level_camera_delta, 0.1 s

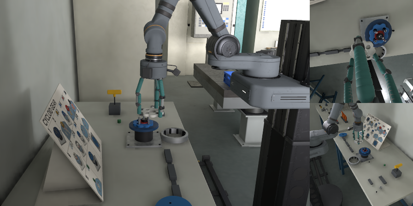R -6 367 1068, -2 100 0, -64 -1 77, 84. Base. Camera 532, 0 30 95, 100 -2 0

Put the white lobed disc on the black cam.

R486496534500498498494
